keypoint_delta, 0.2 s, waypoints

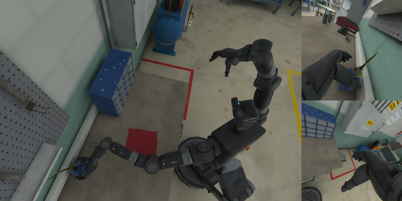R 384 643 557, 0 100 0, -51 0 86, 96, tips 15 -12 123, 21 106 124, 4 106 125, -13 107 122, -28 104 102. L -394 1053 103, -90 42 -14, -15 0 99, 92, tips 15 7 124, 21 -101 125, 4 -101 125, -12 -101 122, -28 -101 104. Camera 1169, 3 88 48, 100 -4 0

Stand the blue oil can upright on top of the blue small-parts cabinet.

R501500500499500501499500501 L485540498500499496498499505t500500500m500499500r500500500l500499500
